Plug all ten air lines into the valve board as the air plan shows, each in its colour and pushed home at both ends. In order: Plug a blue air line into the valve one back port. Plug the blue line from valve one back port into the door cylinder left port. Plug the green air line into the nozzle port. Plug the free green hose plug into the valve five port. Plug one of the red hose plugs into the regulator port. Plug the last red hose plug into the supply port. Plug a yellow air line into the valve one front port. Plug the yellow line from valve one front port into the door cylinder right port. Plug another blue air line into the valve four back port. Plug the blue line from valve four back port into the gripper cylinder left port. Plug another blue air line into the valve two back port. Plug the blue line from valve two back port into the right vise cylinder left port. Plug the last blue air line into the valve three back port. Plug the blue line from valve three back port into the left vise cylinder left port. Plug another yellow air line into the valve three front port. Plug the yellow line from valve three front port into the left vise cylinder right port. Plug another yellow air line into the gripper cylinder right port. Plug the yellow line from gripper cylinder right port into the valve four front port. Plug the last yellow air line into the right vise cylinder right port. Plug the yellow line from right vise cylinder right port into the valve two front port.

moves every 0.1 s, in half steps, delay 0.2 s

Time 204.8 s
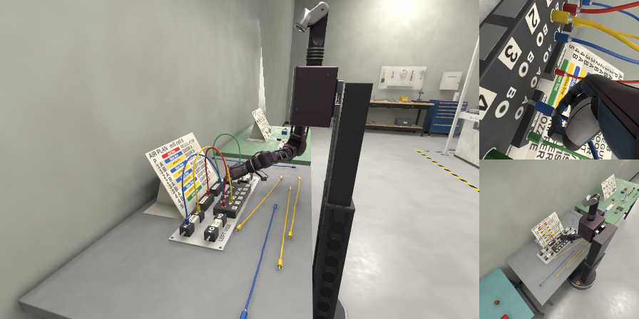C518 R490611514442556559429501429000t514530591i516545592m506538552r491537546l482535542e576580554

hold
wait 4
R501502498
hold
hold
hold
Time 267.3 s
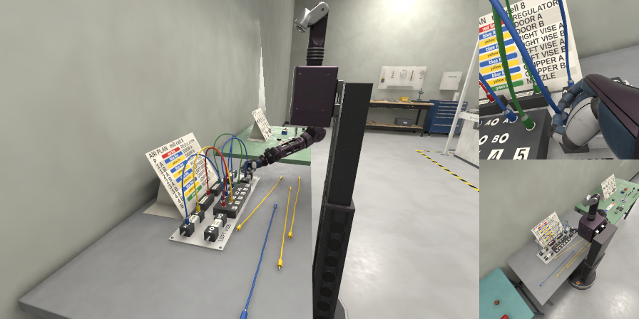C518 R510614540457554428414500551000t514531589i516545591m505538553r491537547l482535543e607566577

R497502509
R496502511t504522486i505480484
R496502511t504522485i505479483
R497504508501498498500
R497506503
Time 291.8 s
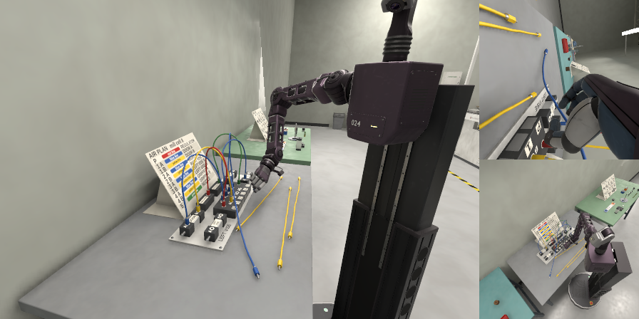C518 R518609470443579479504477403010t515523590i515555591m506536562r491534555l482533550e550518534

R540544315500484456500e478614415
R527536322505500460500e491614406
R510526335510520463500e507612401
R493516348511540468500e524606401
R474506367508560469500e539600399
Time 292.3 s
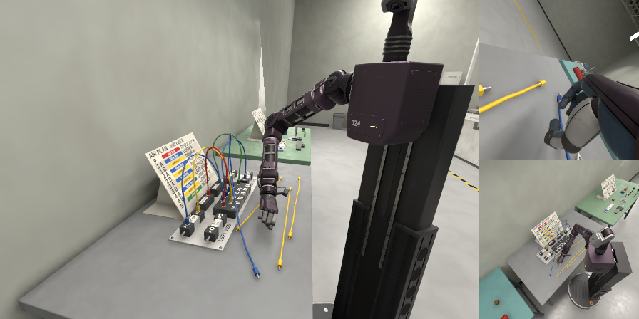C518 R528621424481593469509470405010t515523590i515555591m506536562r491534555l482533550e543545515

R460500390506574468500e553590402
R454496417504586468500e563578405
R454496443502592469500e567566411
R459500470499594470500e567554419
R467504491499590472500e564542428
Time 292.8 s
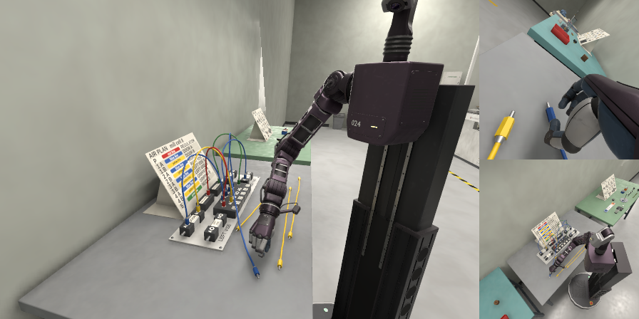C518 R520622397495598481449481416010t515523590i515555591m506536562r491534555l482533550e552568490

R475508505498582474500
R486508510499566479500
R494510513501550485500
R497506509501532492500
R499504504501516496500
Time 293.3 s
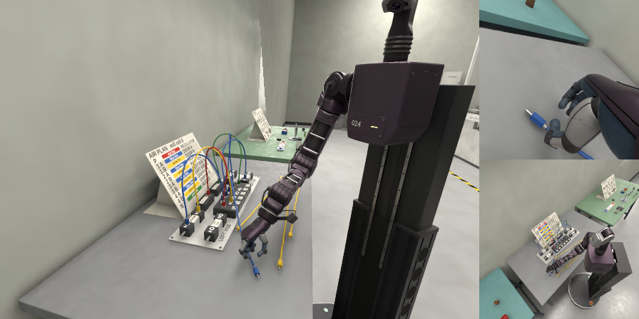C518 R514624396505598480406498467010t515523590i515555591m506536562r491534555l482533550e566577473

hold
hold
hold
R503508497499500502500
R506520496e495498503
R509534492e489496503
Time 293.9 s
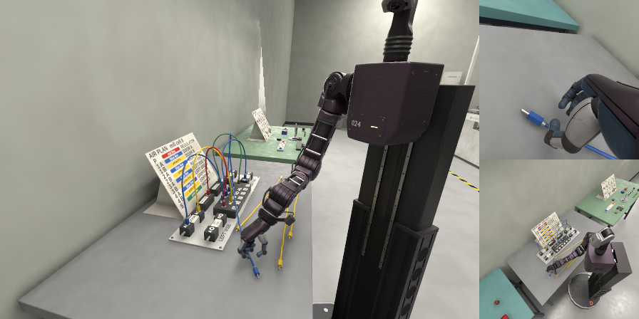C518 R514624397505598480403500477010t515523590i515555591m506536562r491534555l482533550e569578470

R507540492e491498497
R504538493
R504530495
R503518497
R503510499
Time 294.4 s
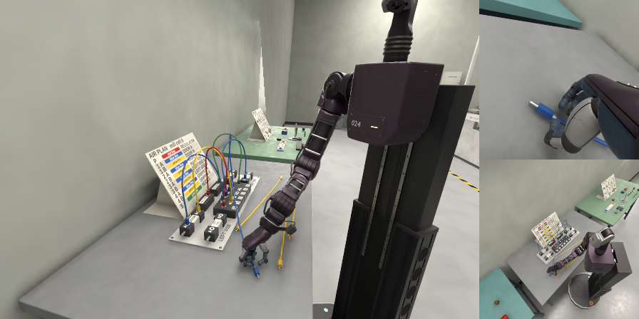C518 R515632396505598480403500477010t515523590i515555591m506536562r491534555l482533550e568578469

hold
hold
Rt500505500i501495500
hold
hold
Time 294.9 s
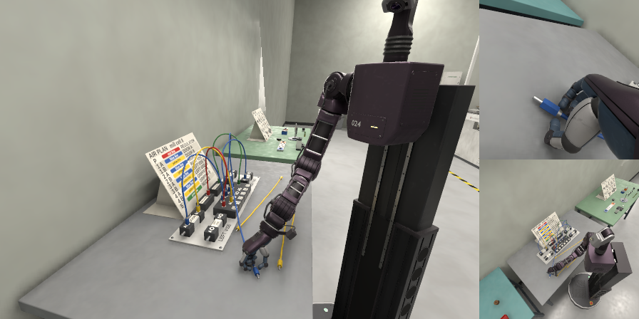C518 R515634396505598479403500477010t515524590i515555591m506536562r491534555l482533550e568578468

Ri500495500
hold
Rt499501500i500495500
Rt500497500
Rt500502499i500497498m500500499
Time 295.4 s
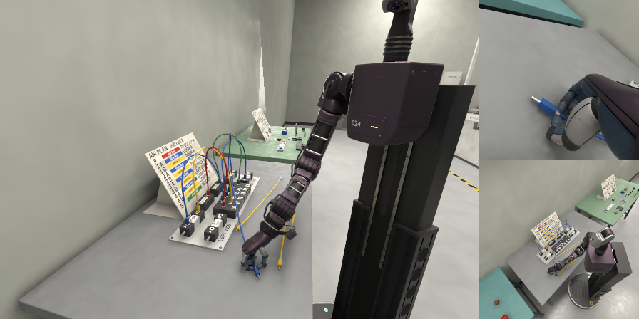C518 R515634396505598479403500477001t515528590i515548592m506536562r491534555l482533550e568578468

R501502498t501508497i502493496m500500497r500500498l501500498
Rt501511495i502491494
R501500498m500500497r500500497
Rt501510496i501491495m500500497l501500498
Rt501506498i501494497r500500498
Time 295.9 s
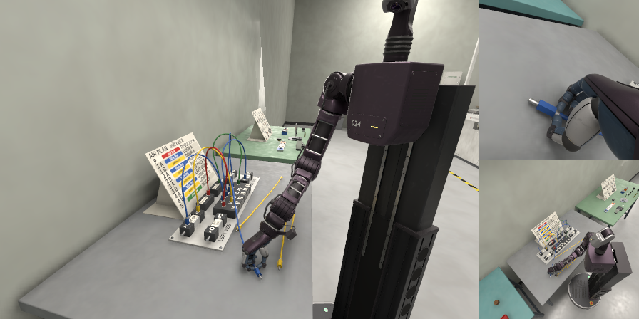C518 R515635396505598480403500477000t515529590i517545591m506537560r491534554l482533548e568578468

Rt500504499i500496499m500500497r500500498l500500498
Rr500500498l500500498
Ri500495498m500500497r500500498
Rr500500498l500501498
Rt501506498i501494497m500501499r500501498
